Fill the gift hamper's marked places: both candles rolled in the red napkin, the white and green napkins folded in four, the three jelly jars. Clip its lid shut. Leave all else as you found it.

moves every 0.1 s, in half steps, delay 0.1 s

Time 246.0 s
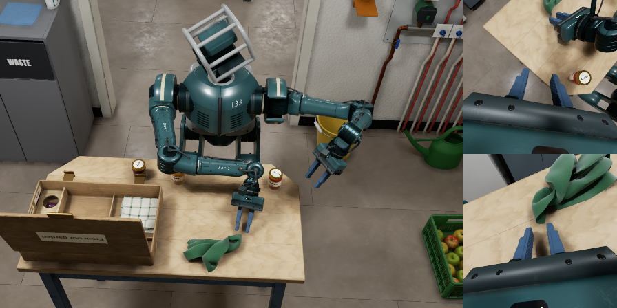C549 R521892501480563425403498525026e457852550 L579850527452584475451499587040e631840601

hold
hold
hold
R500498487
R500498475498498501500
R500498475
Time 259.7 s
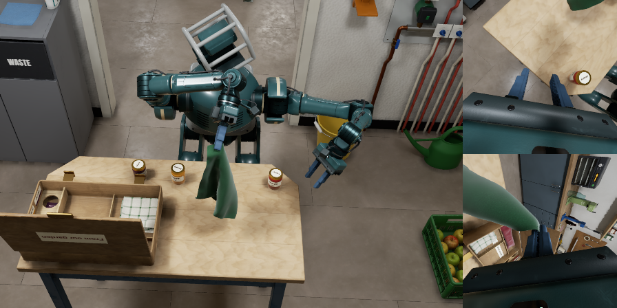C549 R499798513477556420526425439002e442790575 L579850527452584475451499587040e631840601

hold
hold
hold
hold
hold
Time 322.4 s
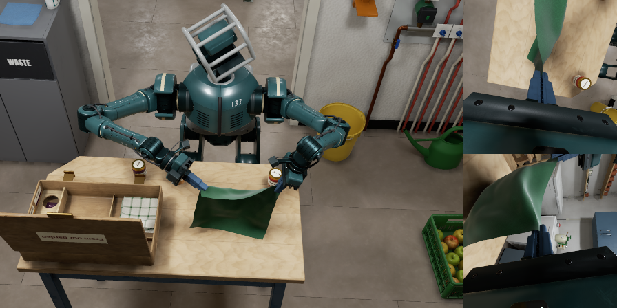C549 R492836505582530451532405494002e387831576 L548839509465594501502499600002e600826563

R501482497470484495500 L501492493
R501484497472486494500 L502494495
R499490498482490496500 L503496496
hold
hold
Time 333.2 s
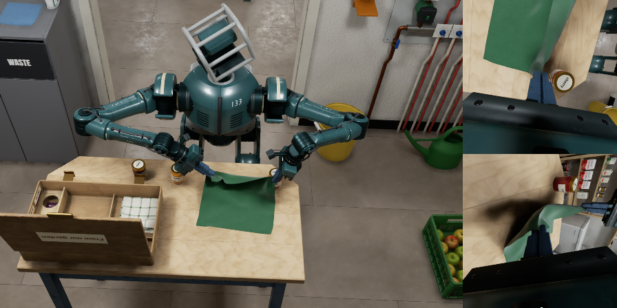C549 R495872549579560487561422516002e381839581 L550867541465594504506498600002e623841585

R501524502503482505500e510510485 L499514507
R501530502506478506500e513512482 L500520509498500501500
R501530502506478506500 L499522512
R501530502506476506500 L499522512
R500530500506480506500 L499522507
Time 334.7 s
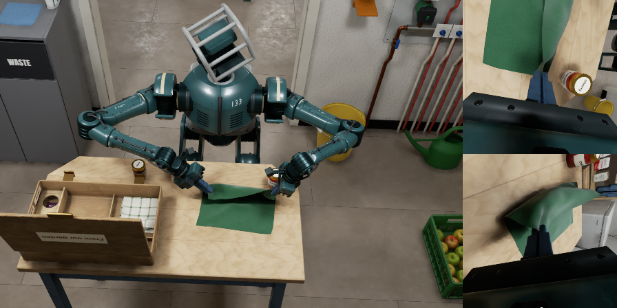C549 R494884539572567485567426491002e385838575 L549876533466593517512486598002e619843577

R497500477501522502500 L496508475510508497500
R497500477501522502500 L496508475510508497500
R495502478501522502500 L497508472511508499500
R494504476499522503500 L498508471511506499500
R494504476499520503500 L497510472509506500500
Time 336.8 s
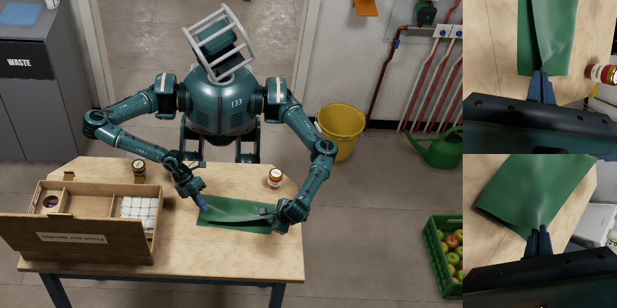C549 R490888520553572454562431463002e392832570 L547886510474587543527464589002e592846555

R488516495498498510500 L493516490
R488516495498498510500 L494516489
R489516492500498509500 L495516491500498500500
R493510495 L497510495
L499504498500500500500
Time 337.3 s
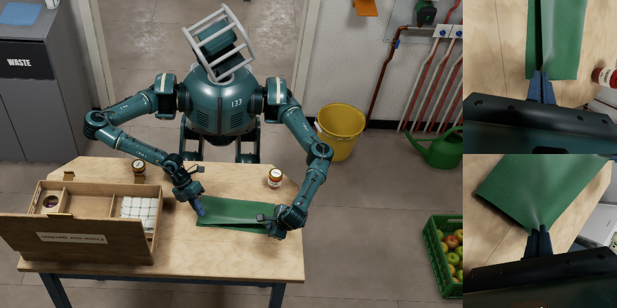C549 R487892518548576455568436464002e393832570 L545890507473586543526464590002e589848554

R498500501498500501500
hold
R500500500
R502500499500500500514 L501500502500500500515
R504496498500500500505 L502498499500500500506
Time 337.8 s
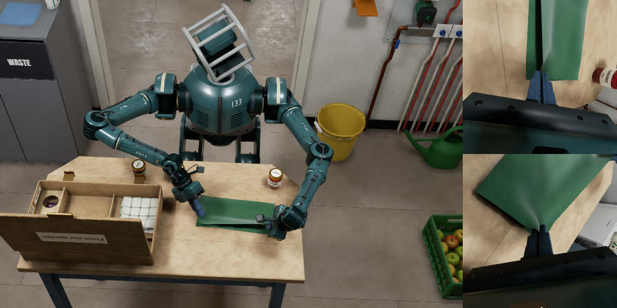C549 R487892518548575455568436465003e392832570 L545890507474586543526464590003e588848553

R505494497 L501498497501500502505
R505492497 L498500496
R505492497502502499509 L501500497500500500510
L500498496
R502498499500500500512 L501496493500500500507
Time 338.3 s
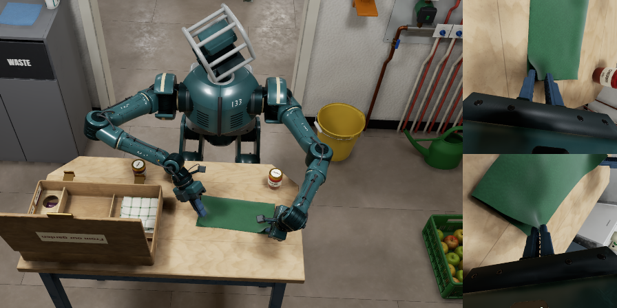C549 R488890517548575455568436464009e394831569 L545890507473586543526464589019e588848553

R501498502 L501498493
R497498504 L502496492
R490494510503502501500 L503488489
R482488517505502502500 L504478486
R480484517506504503500 L504476486
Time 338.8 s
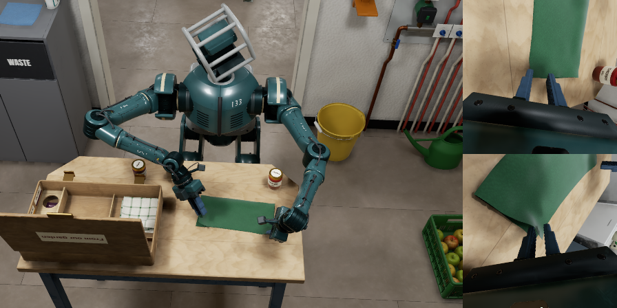C549 R487889519547576455568437463016e393831570 L546888504473586543526464589026e585847552

R481484515506506503503 L504476486
R489486508509516500500 L506482490497498499500
R496488505510526497500 L504486495496496500500e509486504
R501490502510530497500 L507486501496494500500
R501488502511532499500e520474491 L505486502496496500500
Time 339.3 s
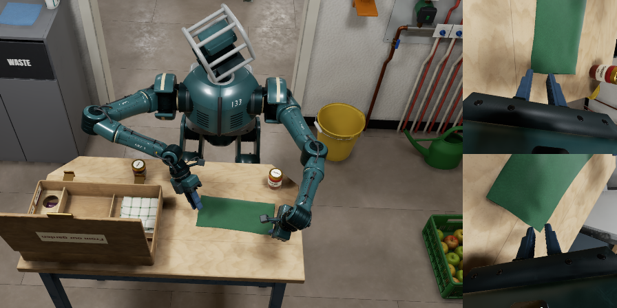C549 R483885522540580455561440449019e391828572 L547883502472587541524465591026e583843551

R498488501511534499500 L507486501494496501500
R497490504510532497503 L509486500494496501500
R499490503510532497500 L507484501496496500500
R500490500510532497500 L505484502496496500500
R500490500508532498500 L506486503496494500500
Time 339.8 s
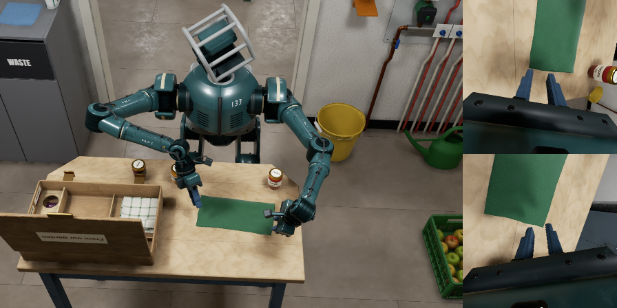C549 R483882522528583452540445427022e396823570 L549878502471589535521470593026e588841554

R499490503510532497500 L508486502496494500500
R500490504511532499500 L505486502495496503500
R499490503511532499503 L506486499494496501500
R501490502510532497500 L507486501496496500500
R498490501510532497500e522480495 L506484503496496500500
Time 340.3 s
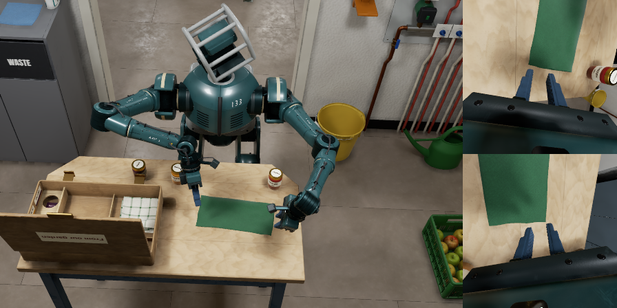C549 R483880522515587454515452414025e402819568 L551875502469590529517475595026e593840556

R500490504510532497500 L506484503496496500500
R500488504510532497500 L507486501496496500500
R500490504510532497500 L507486501496496500500
R502488504508532498503 L506486499496494500500
R500488504511532499500 L507486501496496500500
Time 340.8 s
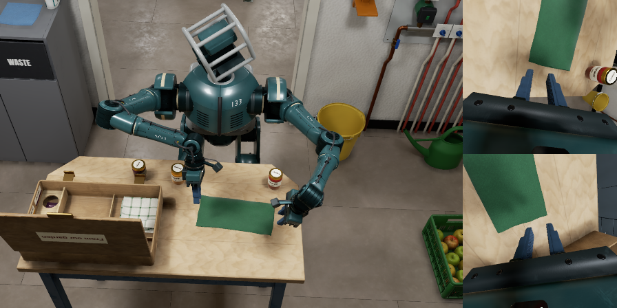C549 R483877523504591459486460409025e407815566 L553870503467591524513479597026e596838558

R497490504511532499500 L507486501494496501500
R497490504510532497500 L505484502494496501500
R500488504510532497500 L505484502496496500500
R500490504510532497500e520486499 L507486501496494500500
R500492504508530498505 L504490500496496502500
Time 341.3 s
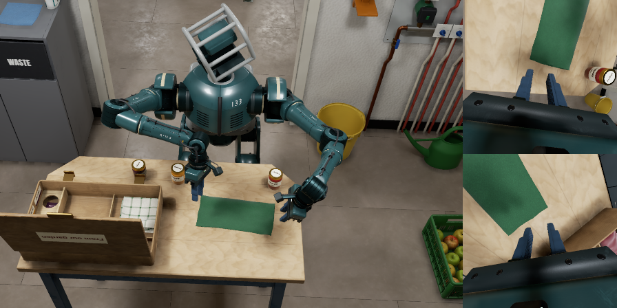C549 R483873524495595468458469415028e412812565 L555866503466592518509484598026e599837560

R500494504506518499500 L503494501498498501500
R501496502502506499497
hold
hold
L500500500
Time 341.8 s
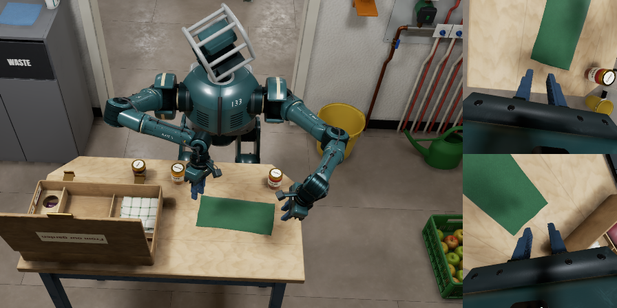C549 R483872524492596472448472419030e415811565 L555865503465592516507485599026e601837561

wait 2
R500506500504512498505 L511496508498492501505
R502512499507526496503 L524490515496486500503
R503516501506530494500 L530488518496484500500
R503514501506530494500 L530488518496484500500
R503514501506530494500 L528490519496484500500
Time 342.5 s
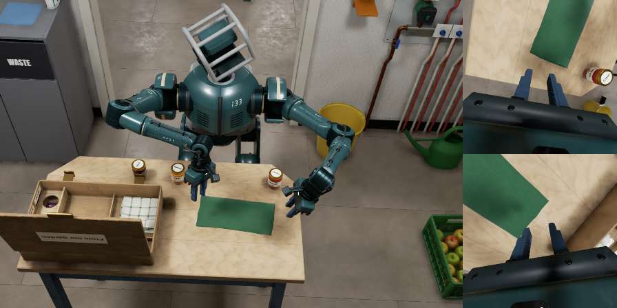C549 R483875524491597477434477429033e416811564 L560864506464593510497488599029e606837566

R504514503506530494503 L528492519496484500503e535496536
R504516503506530494500 L527492522496482500500
R503516501506530494500e507502496 L527490522497482499500
R504514500506530494500e507500496 L526490520498484501500
R504512500506530494503e507502496 L525490518496484502503
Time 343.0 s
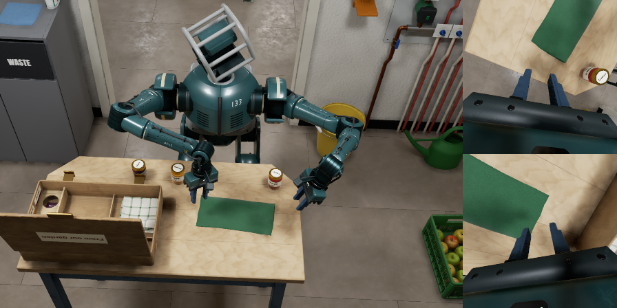C549 R484879525491599486415485450036e418813562 L568861512463593500481492598032e616836575

R505512502508530494500 L528490519496484500500
R505512502506528494500 L530490518496484500500
R505512502506528494500 L530490518496484500500
R505512502506530494504 L528490519497484499504
R504512500506530494500 L525490518497484499500
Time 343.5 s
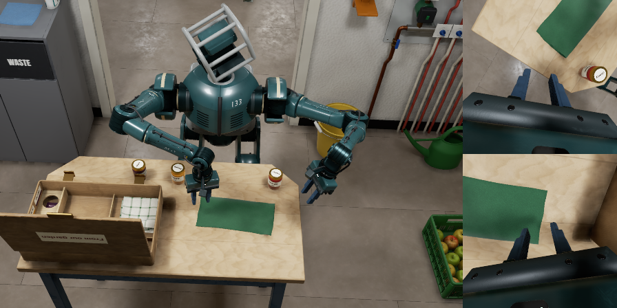C549 R485882525493600494404492475043e420815561 L576858517464593490466496594039e623837584

R504512500506530494500 L527490517496484500500
R506512499506530494500 L529490516496482500500
R506512499506528494500 L531488520497482499503
R502514499504518495500e499502498 L536490529498478501500
R500516500501510497504 L543492538498472501500
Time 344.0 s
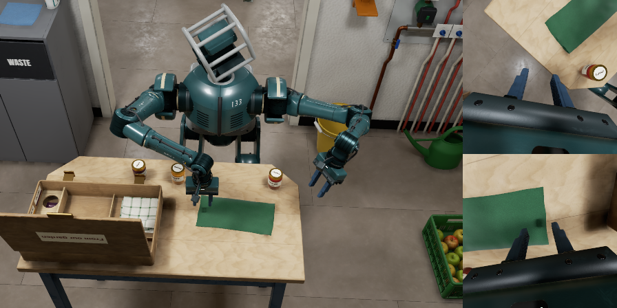C549 R486886524498600502400498502043e420817559 L585855523467592480448499586042e629839595

R503516501499506498500 L547494541500468500500
R503516501499504498500 L547496541502468499504
R502514499499504498497 L545496537502468499500
R500514500500504500500 L544496536500468500500
R501512502500506500500 L544496536500468500500
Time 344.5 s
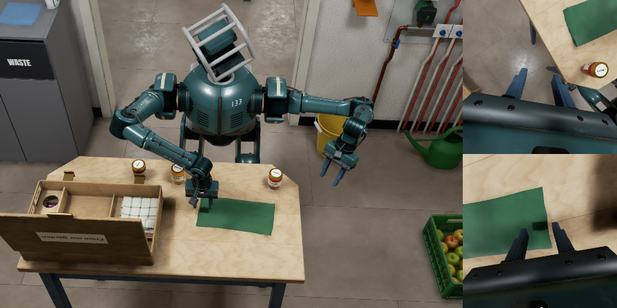C549 R487890524499600501400499507044e420818559 L596854533473592472427500568046e633842607

R503512501 L546496539500468500504
R503512501499504498500 L548496540500468500500
R501514502499506498500 L547496536500472500500
R498510501500504500500 L527498522503482501500
hold
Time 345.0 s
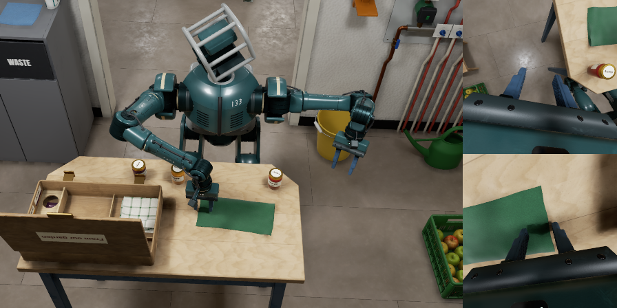C549 R487893525500600501401500512044e420820558 L608853543482592465411500545050e635845620

L500502500500500500500
hold
L500500500
hold
R500504500
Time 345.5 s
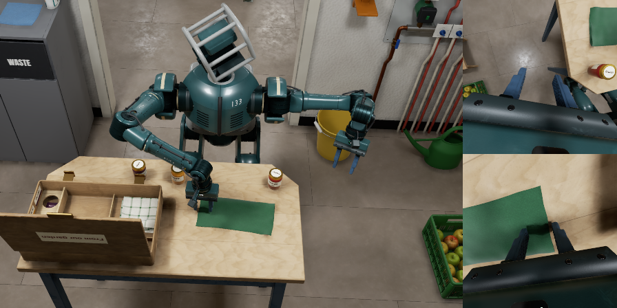C549 R487894525500600501401500512044e420820558 L608853543482592465410499544050e635846621

R498510501
R496512502
R496510500
R497506499
hold
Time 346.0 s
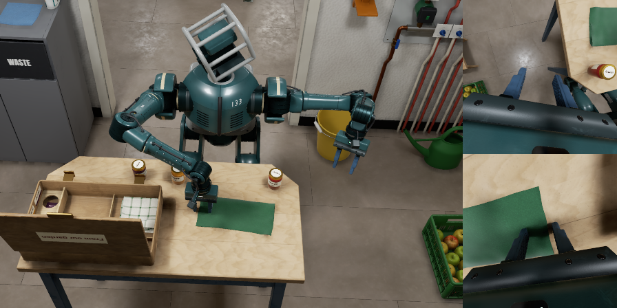C549 R486896525500600501401500512044e419821558 L608853543482592465410499544050e635846621

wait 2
R500502500
R500506500
R500508500
R500508500
R500510500
R500508500500500500496
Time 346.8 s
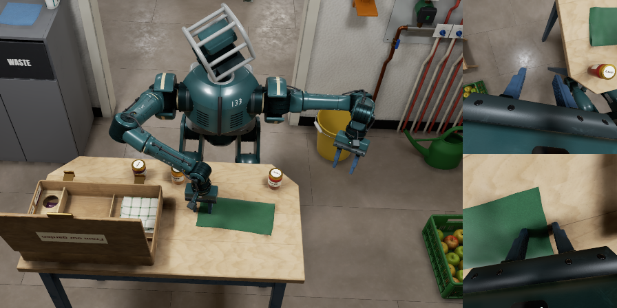C549 R486897525500600501401500512044e419821557 L608853543482592465410499544050e635846621

R503508501
R503508501501500502495
R504508500
R503508501501500502496
R504508500
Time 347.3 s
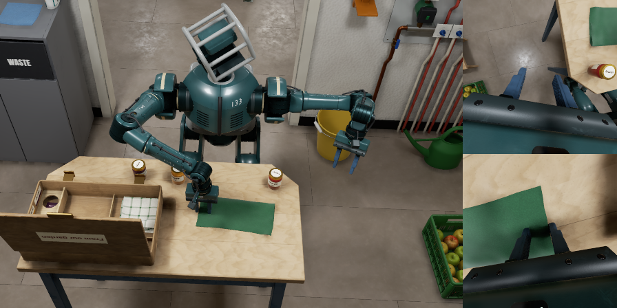C549 R487897525501600501401500512035e420822557 L608853543482592465410499544050e635846621

R503508501501500502495
R504508500
R504508500501500502495
R504508500
R503508501500500500496
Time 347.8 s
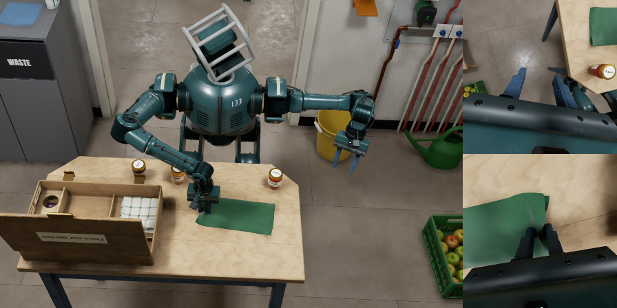C549 R489897525500600501401500511021e421822557 L608853543482592465410499544050e635846621

R504508500
R504508500501500502495
R504508500
R504508500501500502497
R504510500
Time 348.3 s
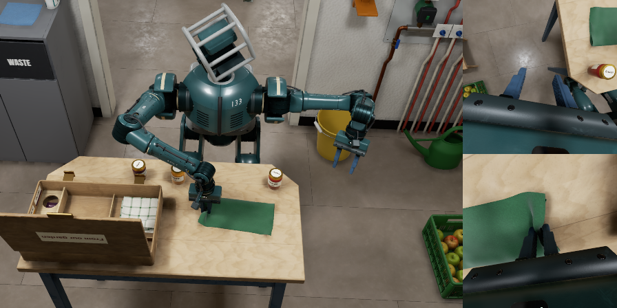C549 R490896525500600501401500511011e423822556 L608853543482592465410499544050e635846621

R504508500500500500496
R504508500
R504508500
R504510500500500500495
R504508500
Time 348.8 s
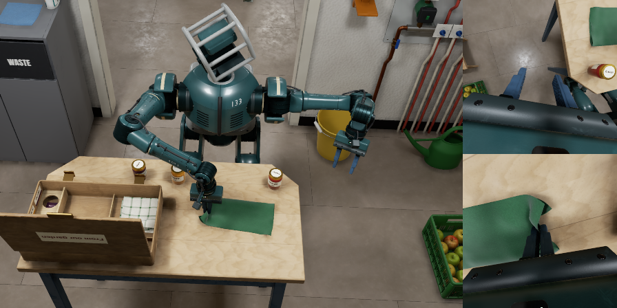C549 R491896524500600500401500511004e423822556 L608853543482592465410499544050e635846621

R504508500
hold
hold
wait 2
R502492499501500502500
R504484500504500503500
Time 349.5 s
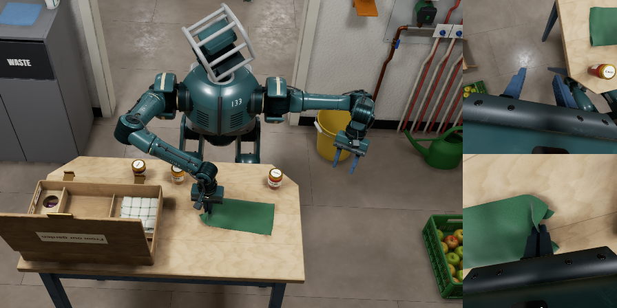C549 R492896524500600500401500512002e424822556 L608853543482592465410499544050e635846621

R505478497504500503500
R504474498
R508468498501502502500
R511464499
R515464499
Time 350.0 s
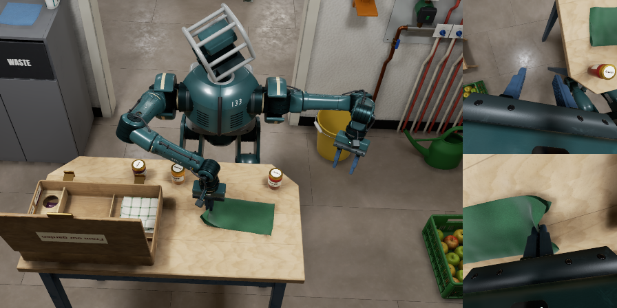C549 R493890524498600502401498512002e426820556 L608853543482592465410499544050e635846621

R515464499
R515464499
R513466500e514480506
R507478501
hold
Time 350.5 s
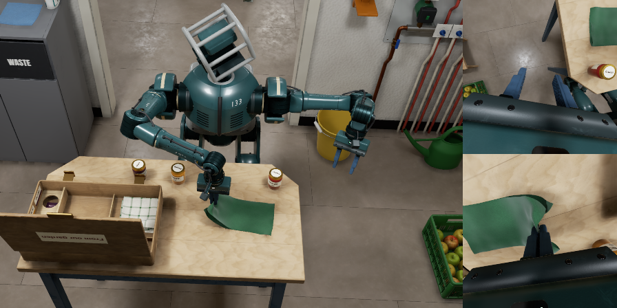C549 R497880524498600502401498512002e430816557 L608853543482592465410499544050e635846621

R499500498
hold
hold
R503498501
R515478499498498501500
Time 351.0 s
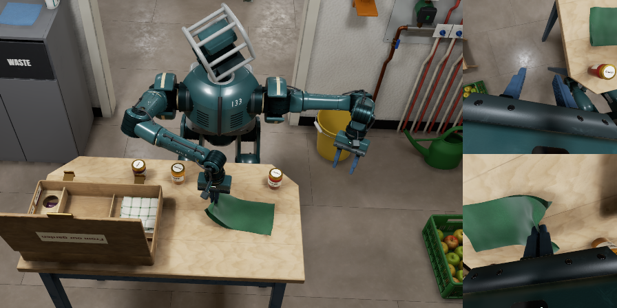C549 R497879524498600502401498512002e430815557 L608853543482592465410499544050e635846621

R528456497496498500500
R532448497496498500500
R532450497496500500500
R533450494496500500500
R532450492496498500500
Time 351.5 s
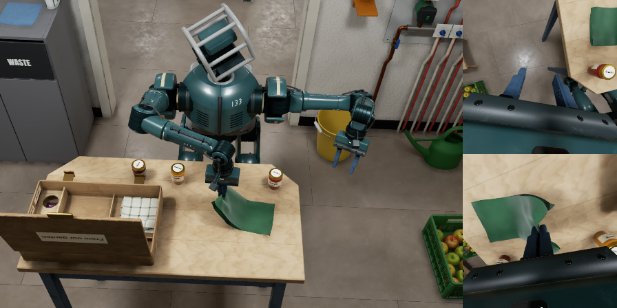C549 R504868523498600499401498511002e436811559 L608853543482592465410499544050e635846621

R530448493496498500500e538478512
R528448494494498501500
R526440493493494504500
R525430491490488507500
R524426494489486508500
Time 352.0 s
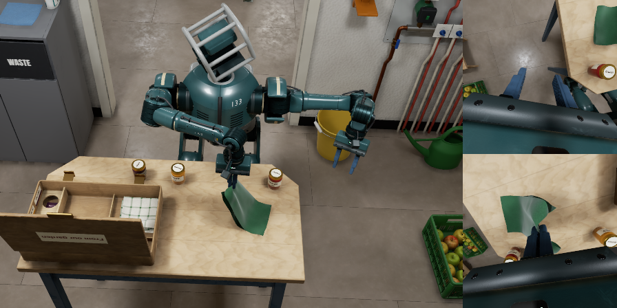C549 R512852520496600493400496507002e447806561 L608853543482592465410499544050e635846621

R523428497489486508500
R521428498490486507500e550474530
R518430500490484507500
R498444501490480507500
R478464501491474509500
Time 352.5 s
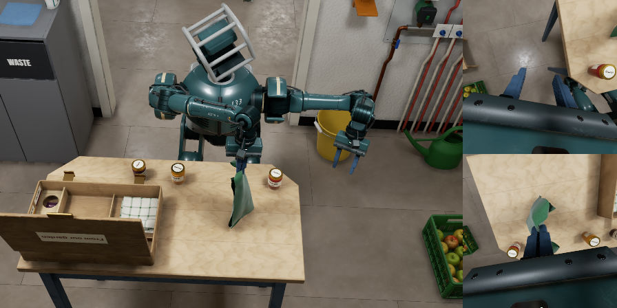C549 R518832520491598483401489493002e460800568 L608853543482592465410499544050e635846621

R467472497491472509500
R467474497493472508500
R467472497492472506500
R465470498492472506500
R465470498493472508500
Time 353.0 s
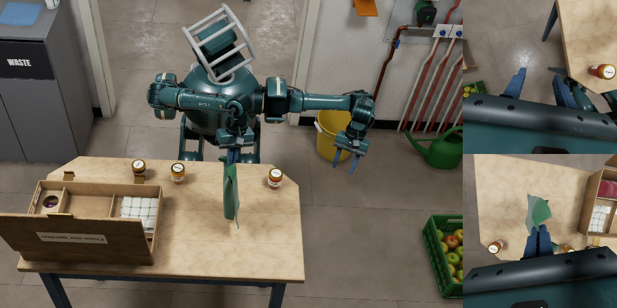C549 R509824519489595472407481469002e452795570 L608853543482592465410499544050e635846621

R468470499493472508500
R468470499493472508500e466484513
R466468500493472508500
R466470500493472508500
R463472499493472508500
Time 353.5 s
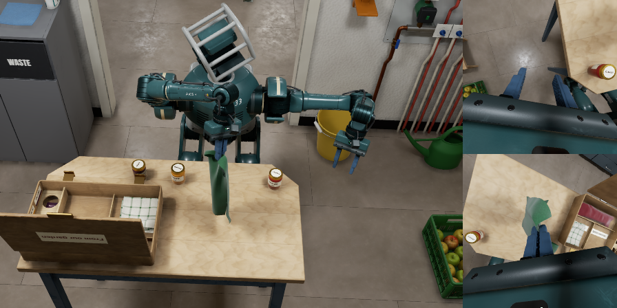C549 R500816519491593463420471447002e443791573 L608853543482592465410499544050e635846621

R449478498496474509500
R434486494499474512500
R424490493500474513500e442504510
R423492491500474513500e443504512
R424490488499476514500e447508510
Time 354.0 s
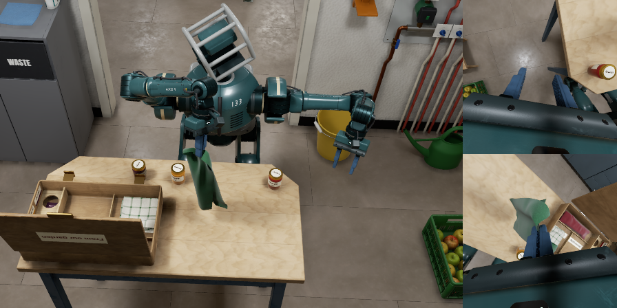C549 R484811518492591459439463430002e429791575 L608853543482592466410499544050e635846621

R424492486499476514500e450510508
R423490487501474515500e449512511
R420488490501474515500e450512513
R420488490499474514500e451512515
R422488489499474514500e454514515
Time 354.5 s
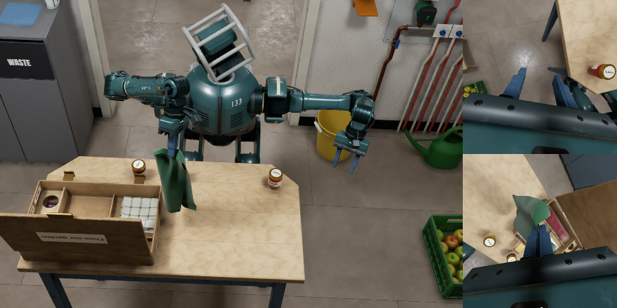C549 R463809515490589456463456418002e415794578 L608853543482592465410499544050e635846621

R425488490500476513500e460514514
R425488490499476512500e463514515
R428492488498484508500e463514515
R431498489497490504500
R434502490499494503500
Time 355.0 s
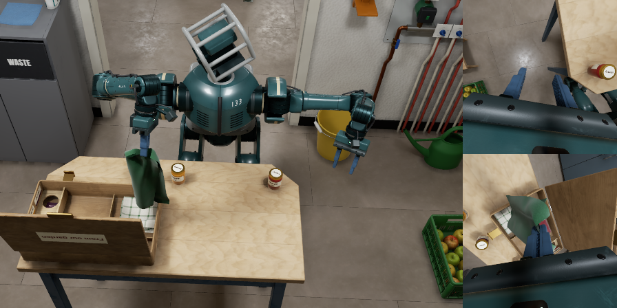C549 R442806513491588453484452414002e404798582 L608853543482592465410499544050e635846621

R434504490498494501500
R433504488498494501500
R430506487498496501500
R428504488498496501500e473516517
R428502488498494501500e475514518
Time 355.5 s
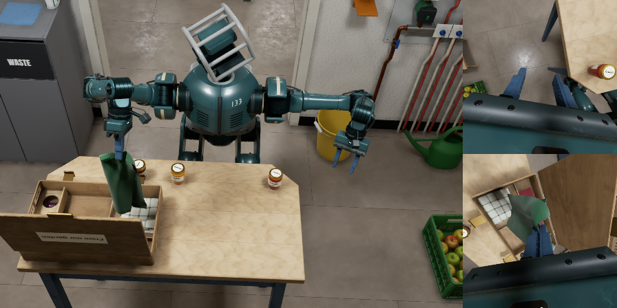C549 R423807510493587452489451413002e395804585 L608853543482592465410499544050e635846621

R430502487497494499500e479514511
R433506486498494501500
R432504486498494501500
R431500485498494501500
R432498486498494501500
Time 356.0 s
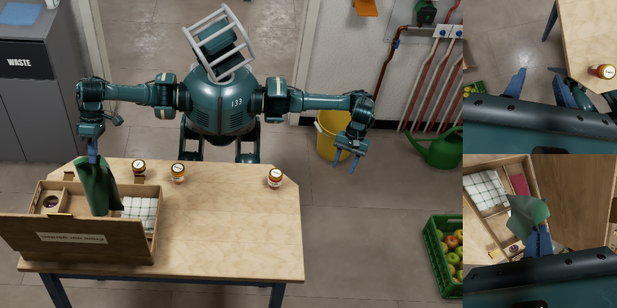C549 R404808506496586450494450414002e389807588 L608853543482592465410499544050e635846621

R433500488498494501500
R429500490498496501500
R432500491498496501500
R459500495
R487498498
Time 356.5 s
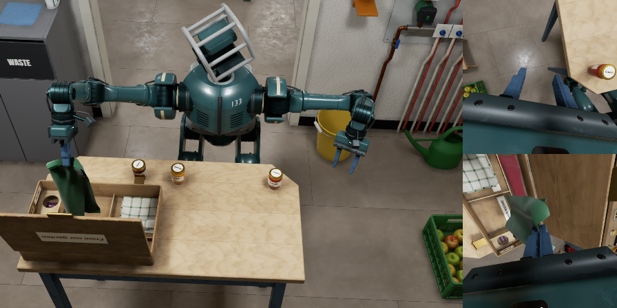C549 R386808503498586449498449414002e389809587 L608853543482592465410499544050e635846621

R500498500498500501500
hold
hold
hold
hold
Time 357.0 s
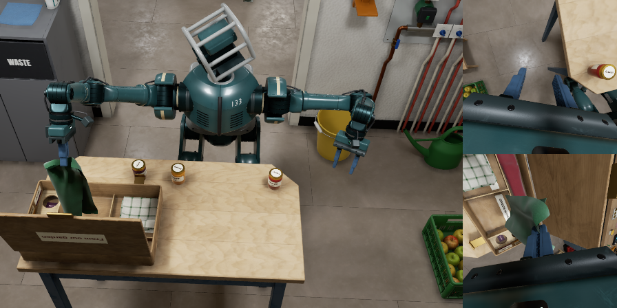C549 R385808503498585448499448415002e388809587 L608853543482592465410499544050e635846621

hold
hold
hold
hold
hold
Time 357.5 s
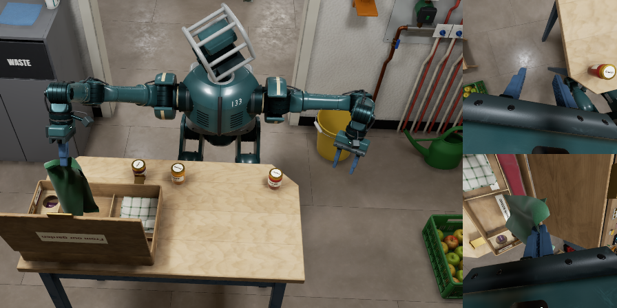C549 R385808503498585448499448415002e388809587 L608853543482592465410499544050e635846621

hold
hold
hold
hold
hold
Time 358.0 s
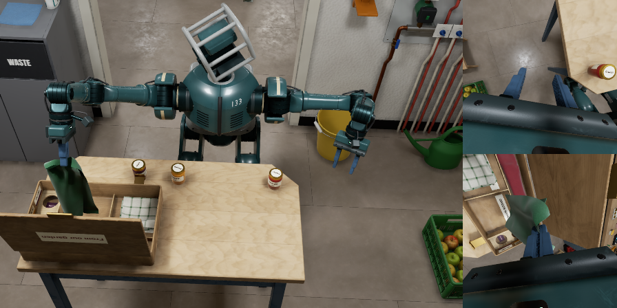C549 R385808503498585448499448415002e388809587 L608853543482592465410499544050e635846621

hold
hold
hold
hold
hold
hold
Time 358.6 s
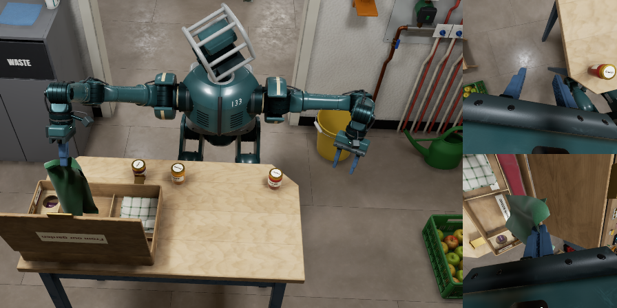C549 R385808503498585448499448415002e388809587 L608853543482592465410499544050e635846621

hold
hold
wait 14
Re500494504 L500498500
L500494500
R500500500e494494506 L500488500e500488500
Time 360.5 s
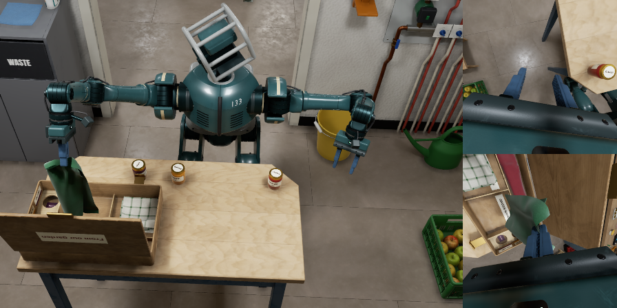C549 R385808503498585448499448415002e389809587 L608853543482592466410499544050e635846621

Re485494506 L500482500e501480502
Re481492508 L500478500e501474502
Re482490509 L500472500e500472500
R500502500e481488510 L500468500e500468500
Re481486510 L500464500e500464500
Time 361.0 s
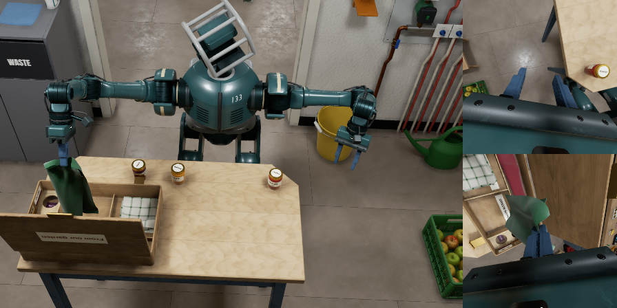C549 R385808503498585448499448415002e385807589 L608846543482592465410499544050e635840621

Re481486510 L500462500e500462500
Re481484510 L500460500e499462498
Re483484511 L500458500e499460498
Re483482511 L500458500e499460498
R500500500e485482510 L500462500e500460500
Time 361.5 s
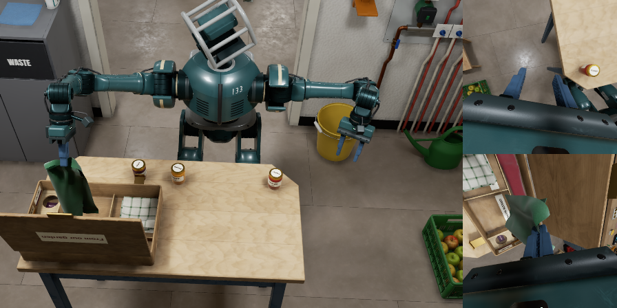C549 R385808503498585448499448415002e380803592 L608835543482592465410499544050e635830620

Re487480509 L500462500e500460500
Re487480509 L500466500e501462502
Re487480509 L500470500e500464504
R500500500e490484507 L500474500e499470503
R500498500e494488506 L500478500e500478500
